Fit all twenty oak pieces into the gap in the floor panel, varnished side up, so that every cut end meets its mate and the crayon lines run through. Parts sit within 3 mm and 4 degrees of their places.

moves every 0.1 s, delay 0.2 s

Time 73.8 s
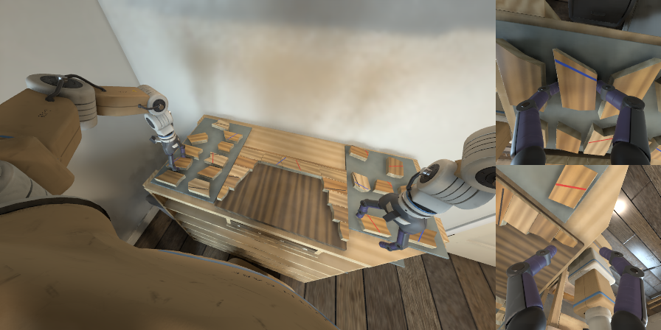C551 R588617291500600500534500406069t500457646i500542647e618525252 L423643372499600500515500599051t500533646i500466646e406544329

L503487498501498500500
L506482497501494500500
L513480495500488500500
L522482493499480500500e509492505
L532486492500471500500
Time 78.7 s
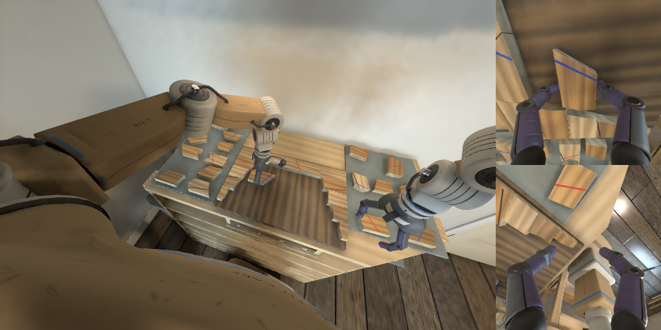C551 R587617291500600500534500406069t500457646i500542647e618525252 L513641352500600500466500406051t500533646i500466646e470548328

L498499498t500502500i500498500
Lt500504500i500496500
Lt500507500i500493500
Lt500507500i500492500
Li500496500
hold
L499496499
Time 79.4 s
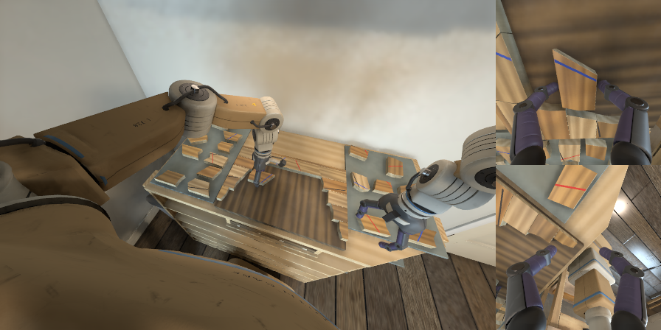C551 R587617291500600500534500406069t500457646i500542647e618525252 L513641352500600500466500406065t500541646i500459646e470548328

L498492499
L497488499501502500500
L495484499501505500500
L491482500500511501500
L486484500500519501500
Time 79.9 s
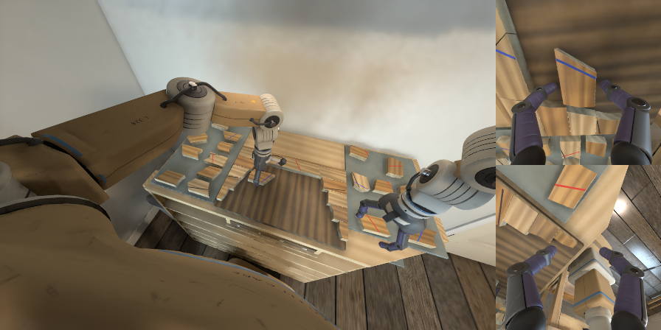C551 R587617291500600500534500406069t500457646i500542647e618525252 L513638352500600500465500406069t500543646i500457646e469546329

L482488501501526501500e487486508
L479494501501532502500e487487506
L478496501501535502500e486489506
L478496501502536502500e484491506
L477496502502537502500e482491505
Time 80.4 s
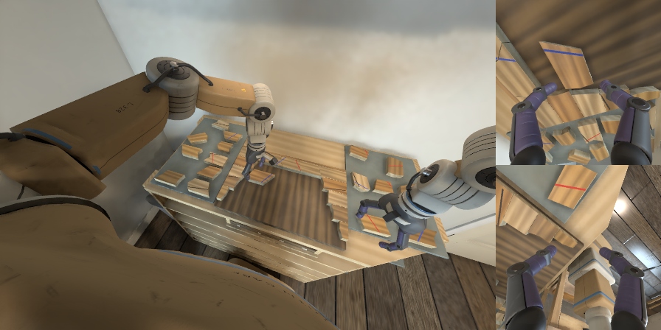C551 R587617291500600500534500406069t500457646i500542647e618525252 L506632353498600502432501427069t500543646i500457646e461538333

L477497502502536501500e480489505
L476497503502536500500
L476496502502536500500
L476496501503536500500
L477496502503536500500
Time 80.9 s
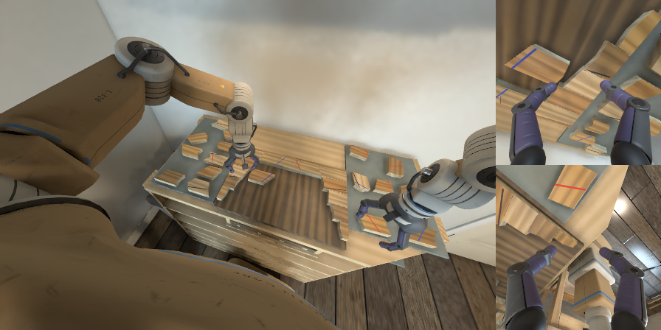C551 R587617291500600500534500406069t500457646i500542647e618525252 L494630354500600508401501487069t500543646i500457646e449532336

L477497502502536500500
L477497501502536499500e470499499
L476497502502537499500e465506498
L477497502502536499500
L476497502502537498500e468504494
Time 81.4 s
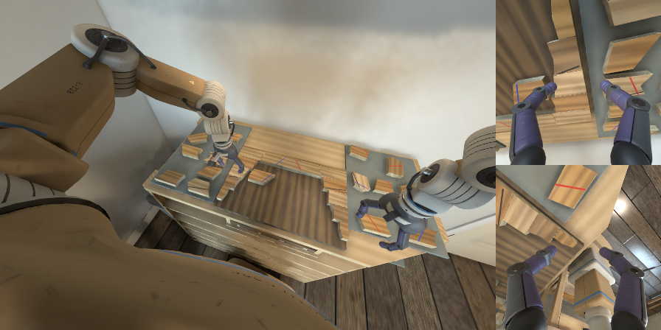C551 R587617291500600500534500406069t500457646i500542647e618525252 L481629355507599511415500553069t500543646i500457646e432528336

L476497502502537498500e470504494
L476496503501537498500
L478496504501537498500
L478498503501536498500e484504494
L479496503501534498500e488505495
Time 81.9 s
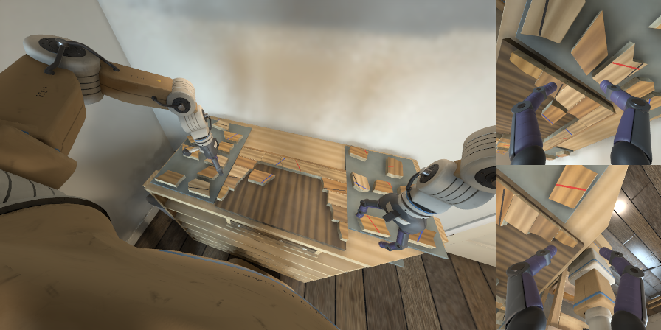C551 R588618291500600500534500406069t500457646i500542647e618525252 L469629357517598505468500595069t500543646i500457646e415531333

L483498502500529499500
L487499502500523499500
L491502500500515499500e499505501
L496502499500507500500e501505502
L499502498500503500500e503504502
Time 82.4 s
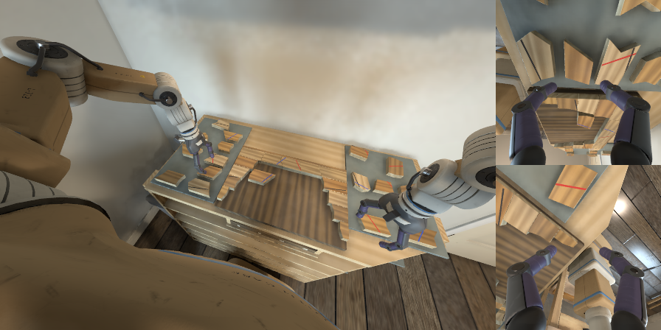C551 R588617291500600500534500406069t500457646i500542647e618525252 L459628359520598496522500598069t500543646i500457646e409531331

L501501498
hold
hold
hold
hold
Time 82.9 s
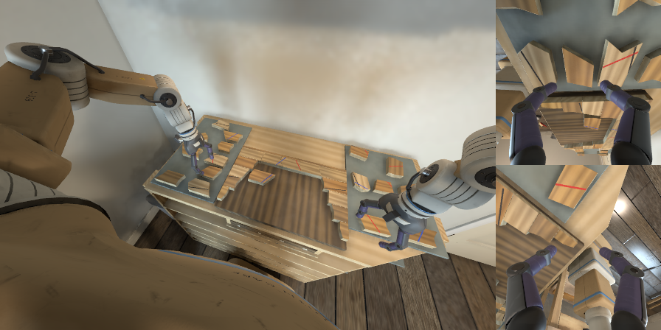C551 R588617291500600500534500406069t500457646i500542647e618525252 L458630359520598494532500595069t500543646i500457646e409533331

L501498499
L502498499
hold
L501498498
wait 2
L501503498t500496500i500505500
L501509498t500495500i500507500
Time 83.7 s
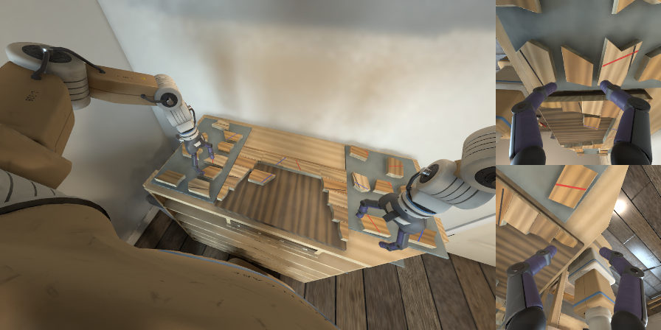C551 R587617291500600500534500406069t500457646i500542647e618525252 L458630359520598494532500595069t500543646i500457646e409533331

L500515498501501501500t500496500i500504500
L499518498t500494499i500509499
L500515498t500499500i500499500
L500510498t500501500i500499500
L499507498
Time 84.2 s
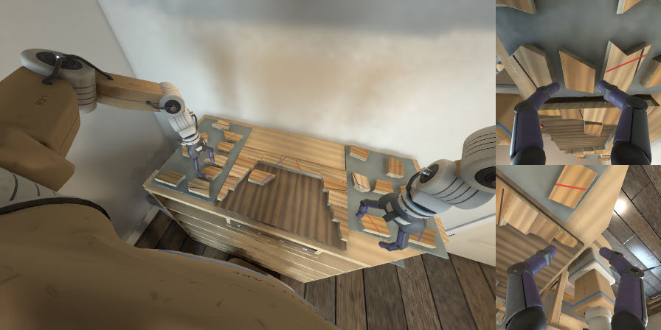C551 R588617291500600500534500406069t500457646i500542647e618525252 L458636358519598494533500594057t500538646i500464646e411536332

L500505499
L500505499
L500505498
L501504499
L501502499
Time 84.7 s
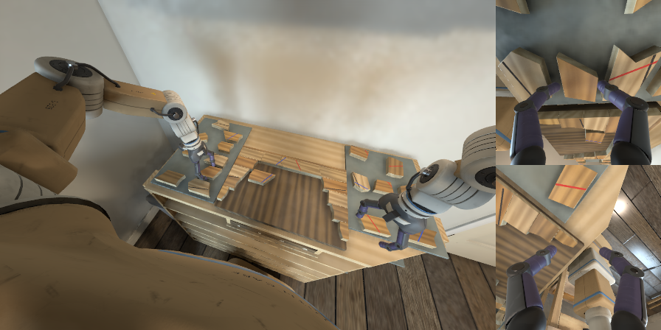C551 R588617291500600500534500406069t500457646i500542647e618525252 L458641359519598494533499594059t500539646i500463646e412539332

Li500499500
hold
hold
Lt500490500i500505500
hold
Lt500495500
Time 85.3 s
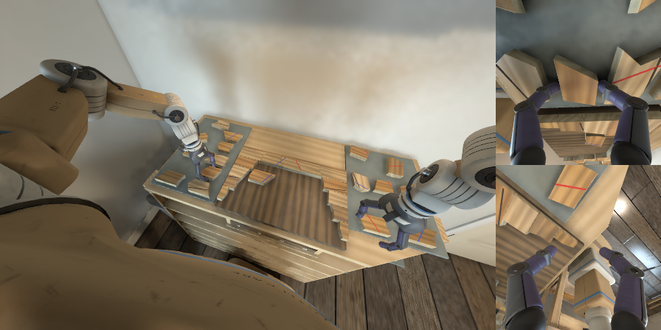C551 R587617291500600500534500406069t500457646i500542647e618525252 L458643359519598494533499594059t500538646i500463646e413540332

Li500507499
Lt500492498i500518497
Lt500484496i500527493
Lt500482496i500527493
Lt500481495i500528492
L501496499t500481495
L501493499
L503488498
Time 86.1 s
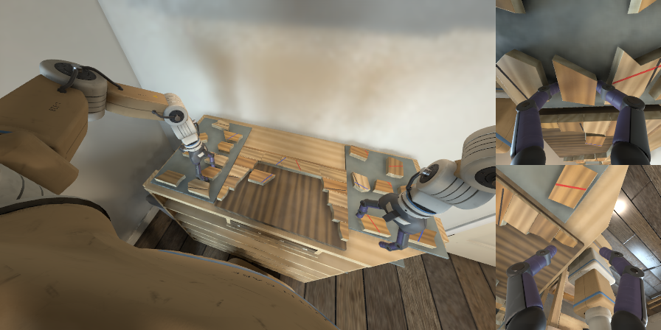C551 R588617291500600500534500406069t500457646i500542647e618525252 L458643359519598494533499594051t500534646i500466646e413540332

L506483496
L515481495
L527482493
L538484492
L547488490
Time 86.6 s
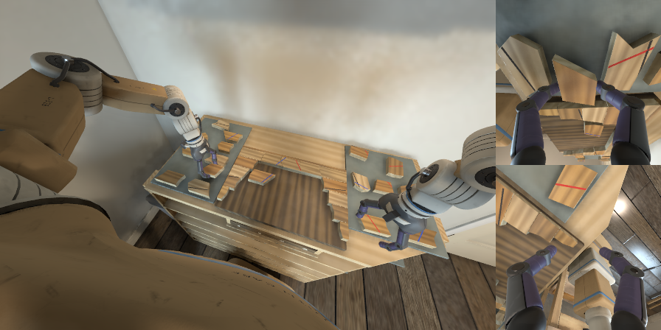C551 R588617291500600500534500406069t500457646i500542647e618525252 L461637358520598494533499595051t500533646i500466646e413537332

L552491489e541498510
L556493488e547499508
L556494488e549500505
L556494486
L554494487
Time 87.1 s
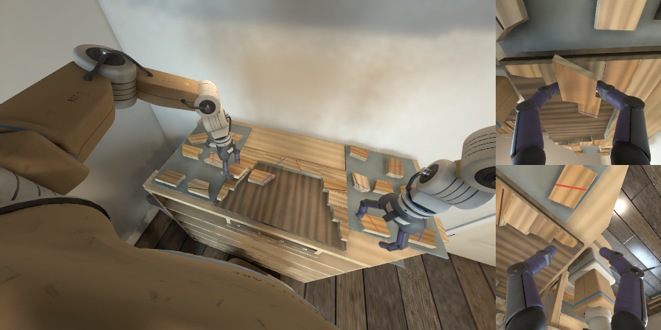C551 R587617291500600500534500406069t500457646i500542647e618525252 L490631353519598494533499594051t500533646i500466646e430535336

L554495488
L552495488
L549495489
L539497491
L529498493
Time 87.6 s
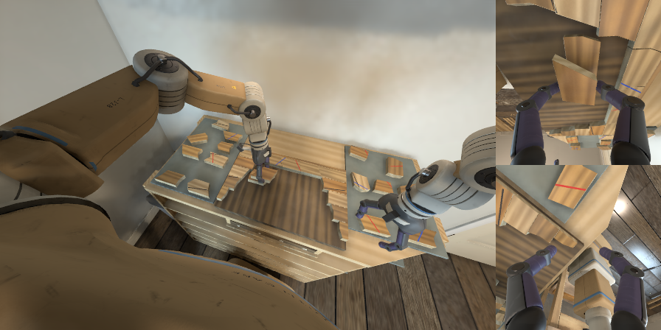C551 R587617291500600500534500406069t500457646i500542647e618525252 L519630347519598494533500594051t500533646i500466646e457537334

L518499495
L507501498
L501502499
L498501499
hold
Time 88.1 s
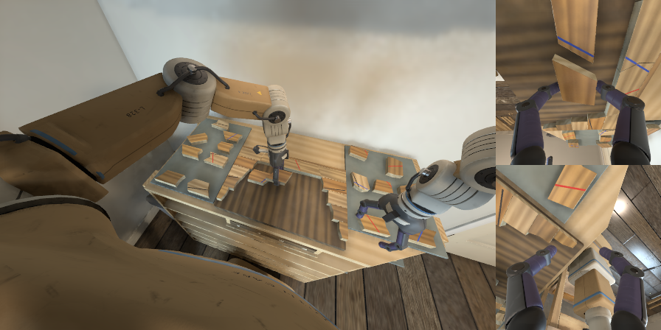C551 R587618291500600500534500406069t500457646i500542647e617525252 L531630345519598494533499594051t500533646i500466646e471538329

L498499499
hold
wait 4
L497498499
hold
L497499499
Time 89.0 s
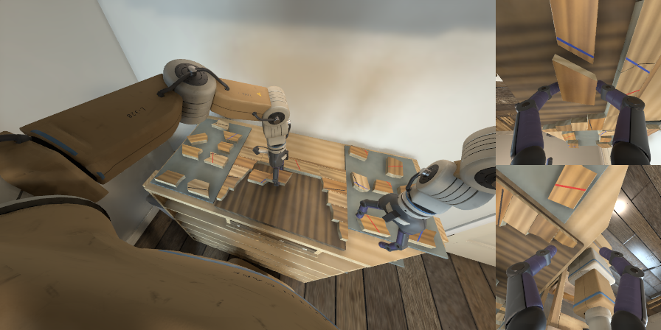C551 R587617291500600500534500406069t500457646i500542647e618525252 L531631345519598494533499594051t500533646i500466646e471539329

hold
hold
L499501499
L499505499
L499510499
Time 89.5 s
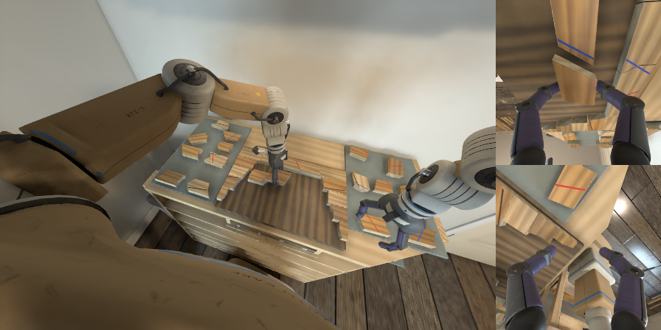C551 R587617291500600500534500406069t500457646i500542647e618525252 L530631345519598494533499594051t500533646i500466646e470539329

L499513499
L499514499
L498512499500500500500
L498510498
L498507498
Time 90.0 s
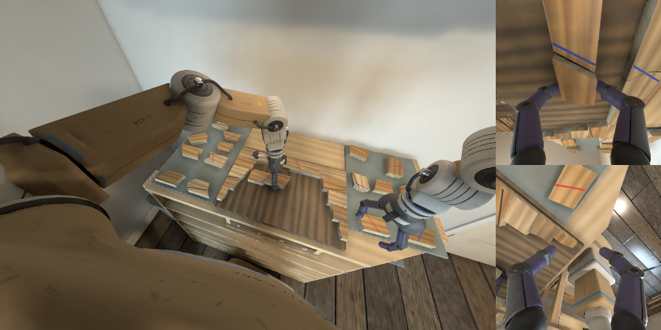C551 R587618291500600500534500406069t500457646i500542647e617525252 L530638345519598494533499594051t500533646i500466646e472543328

L497504499
L496501500
L496500500
L496499499
hold
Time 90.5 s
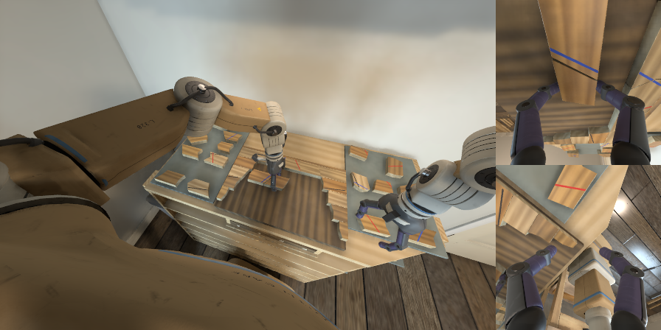C551 R587617291500600500534500406069t500457646i500542647e618525252 L530641345519598494533500594051t500533646i500466646e472546327

hold
hold
R505499499500502500500 Lt500490498i500515497
R513500498500505500500 Lt500499500i500501500
R524501496500509500500 L498496499t500502500i500498500
R534502494500512500500 L498491499t500504500i500496500
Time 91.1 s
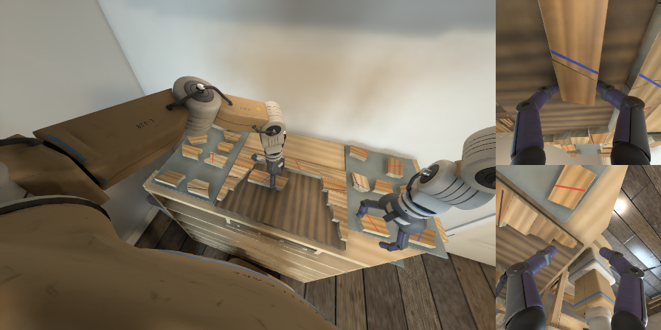C551 R588618291500600500533500405069t500457646i500542647e618525252 L529641345519598494533499594051t500533646i500466646e472546328

R544504490500516500500 L495485498500500501500t500508500i500493500
R551506486500519499500 L490481496t500508500i500493500
R553506483500519499500 L481477494501500502500t500505500i500496500
R552505480500519499500 L471475493501500504500t500501500i500499500
R551504477500520499500 L461475490501500506500
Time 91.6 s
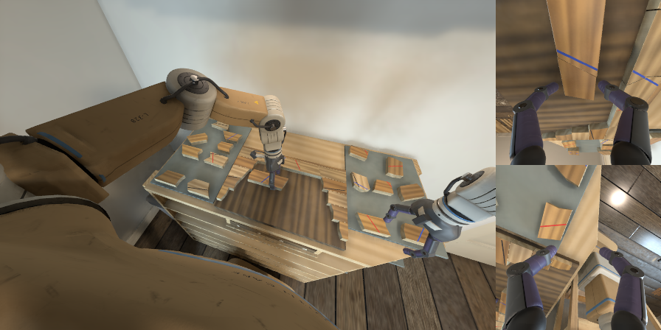C551 R609620287499600500508500400069t500457646i500542647e626528241 L527636345518598494533500594066t500541646i500459646e469542330

R549504474500520499500 L454477488502500507500e471477509
R547504471500520499500e509503476 L451479487502501507500
R546504469500521499500e507503478 L451480487501500507500
R545505467500521499500e506504479 L456483489501500507500
R542507465500521499500 L463487491501500506500
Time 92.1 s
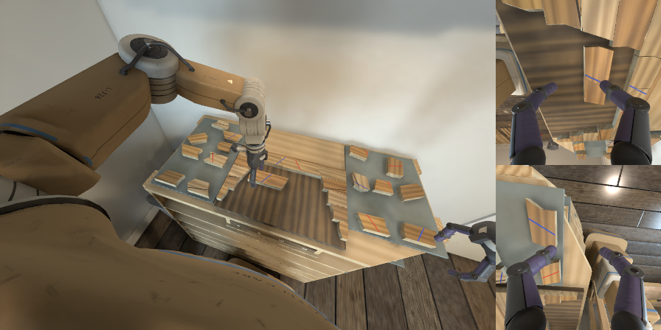C551 R637623275499600499471499404069t500457646i500542647e633530226 L507623340509600499533498594068t500543646i500458646e452530335

R536505468500520499500 L473491493500500505500
R528503473500517499500 L484494496
R520501481500512499500 L491496498500500502500
R511499489500507499500 L496498499
R504499494
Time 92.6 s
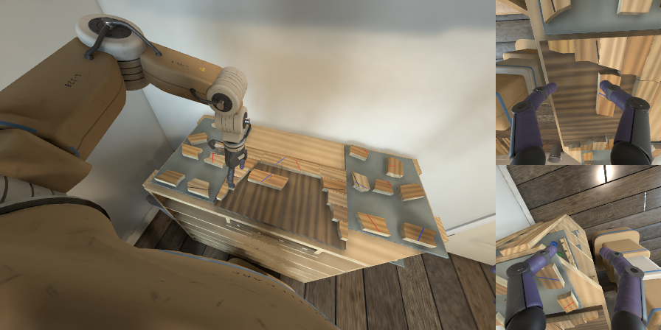C551 R659627258499600500438499422069t500457646i500542647e636533214 L490617336501600501533499594068t500543646i500458646e441525336

hold
hold
hold
hold
R498498499500501500500
R497497500
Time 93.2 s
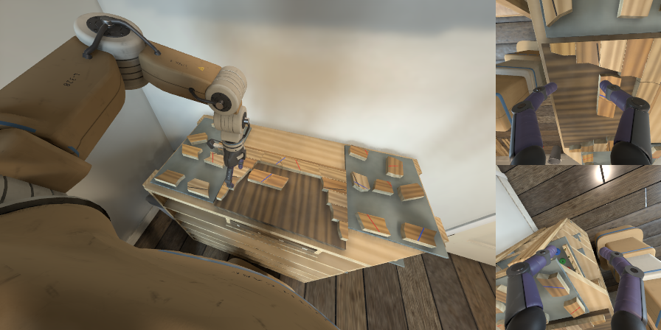C551 R663627255500600500433500426069t500457646i500542647e636533213 L489617336499600501533499594068t500543646i500458646e441524336

R496497500
hold
hold
hold
B500499504
B500498514
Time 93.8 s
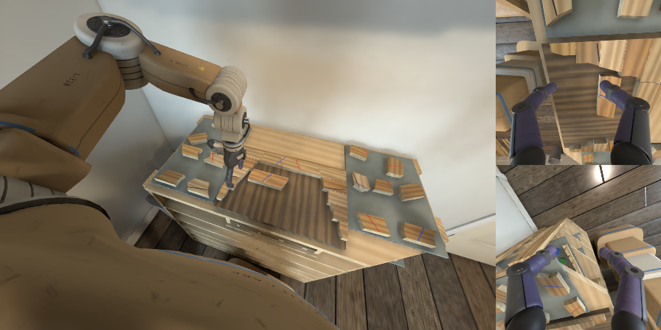C551 R662627255500600500432500427069t500457646i500542647e637533213 L489617336499600501533499594068t500543646i500458646e441524336

B499496527
B498494539
B498493551
B499492561
B499491567
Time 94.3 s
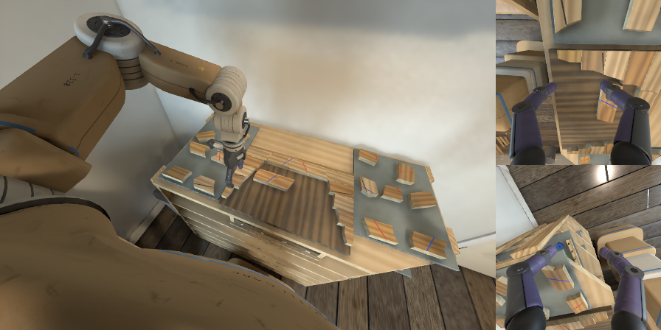C551 R662627255500600500432500427069t500457646i500542647e637533215 L489617336499600501533499594068t500543646i500458646e440524335

B498490572
B498489576
B498489576
B498490573
B498491568
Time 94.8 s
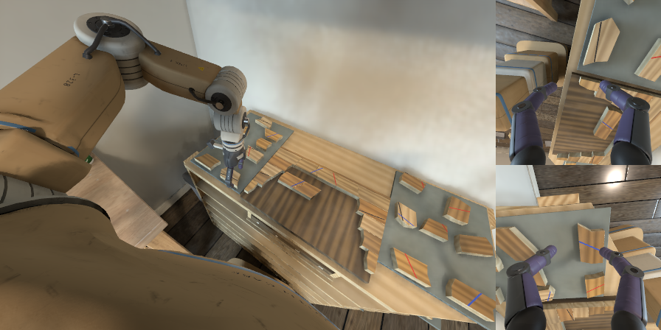C551 R662627255500600500432499427069t500457646i500542647e637533213 L489617336500600501533499594068t500543646i500458646e441524336

B499492560
B499493552
B499494540
B499496528
B499498515
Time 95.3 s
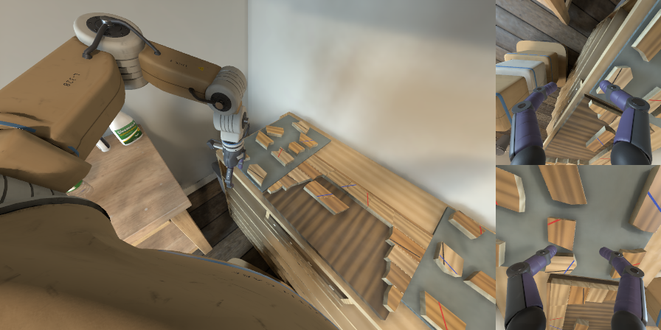C551 R662627255500600500432499427069t500457646i500542647e636533213 L489617336500600501533499594068t500543646i500458646e441524336

hold
hold
hold
R502498500500502500500 B500500500
R505499500500504499500
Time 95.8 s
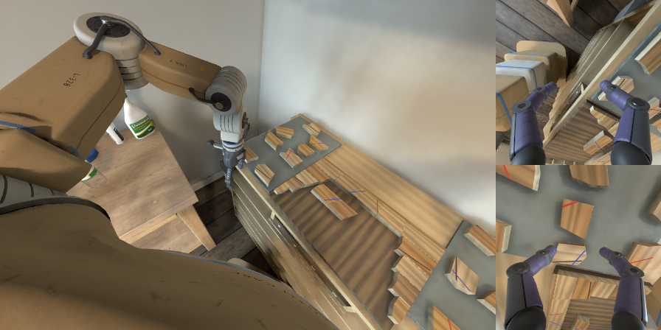C551 R662627255500600500432500427069t500457646i500542647e637533213 L489617336500600501533499594068t500543646i500458646e441524336

R508500494500506499500
R511502488500508500500
R512503485500508500500
R510504487500507500500
R505503492500505499500
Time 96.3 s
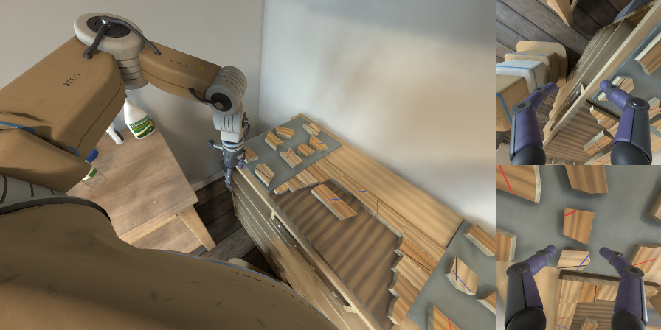C551 R667628253500600500426500433069t500457646i500542647e637534213 L489617336499600501533499594068t500543646i500458646e441524336

R501502497
hold
R498499500500500500500
R498499500
hold
